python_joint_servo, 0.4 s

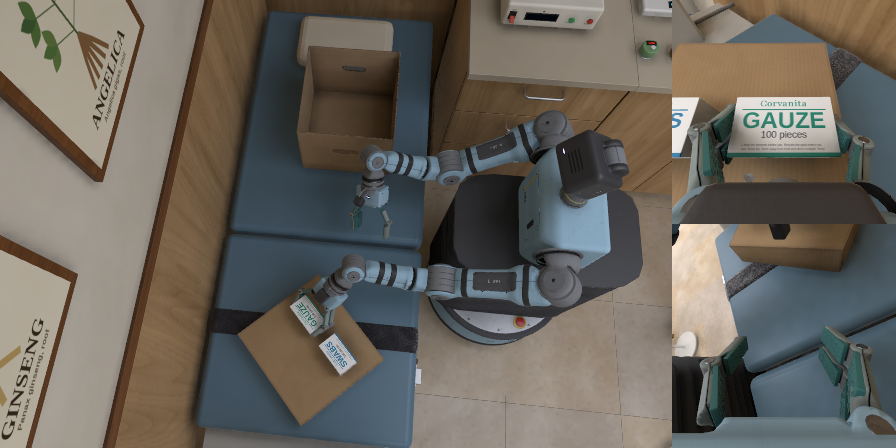R joints 56 -13 61 35 -109 144, 502 33 709, -5 64 -76, 87 -35 -36, 90. L joints 58 -3 44 -36 -68 48, 667 306 675, 54 51 -67, 69 -73 0, 100. Torso joints 69. Camera 523 546 2211, 5 -33 -94, -99 -10 -2
right.servo_j([0.974, -0.225, 1.071, 0.611, -1.910, 2.508])
right.gripper.move(0.090)
left.servo_j([1.013, -0.049, 0.772, -0.631, -1.195, 0.842])
left.gripper.move(0.100)
torso.move(0.069)

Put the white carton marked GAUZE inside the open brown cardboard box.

right.servo_j([0.973, -0.225, 1.072, 0.610, -1.911, 2.508])
left.servo_j([1.022, -0.050, 0.800, -0.624, -1.225, 0.821])
left.gripper.move(0.097)
